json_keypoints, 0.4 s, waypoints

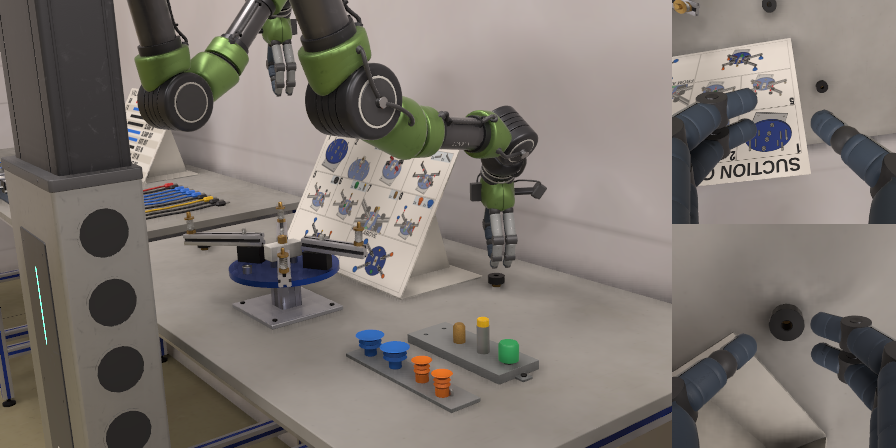R 582 -105 58, 0 1 -100, -50 -87 -1, 37, tips 0 -27 145, 12 26 147, -12 26 146. L 425 351 349, 0 0 -100, 26 97 0, 36, tips 0 27 145, 12 -26 147, -12 -26 147. Base. Camera -432 -1128 490, 53 81 -25, 83 -56 -5
{"right": {"points": [581.4, -105.5, 178.0, 595.9, -80.4, 58.2, 567.9, -129.4, 57.8], "thumb": [0.0, -27.5, 145.3], "index": [11.5, 26.2, 146.7], "middle": [-11.5, 26.0, 146.5]}, "left": {"points": [425.7, 350.4, 468.6, 432.7, 377.8, 348.6, 418.2, 323.4, 348.6], "thumb": [0.0, 27.2, 145.1], "index": [11.5, -26.2, 146.6], "middle": [-11.5, -26.2, 146.6]}, "base": [0.0, 0.0, 0.000]}

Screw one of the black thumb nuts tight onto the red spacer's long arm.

{"right": {"points": [579.5, -103.6, 148.0, 594.1, -79.6, 27.9, 565.5, -128.4, 28.0], "thumb": [0.0, -27.6, 145.2], "index": [11.5, 26.3, 146.6], "middle": [-11.5, 26.1, 146.4]}, "left": {"points": [426.0, 350.4, 468.5, 432.9, 377.9, 348.5, 418.4, 323.3, 348.4], "thumb": [0.0, 27.3, 145.1], "index": [11.5, -26.3, 146.6], "middle": [-11.5, -26.3, 146.5]}, "base": [0.1, -0.1, 0.000]}
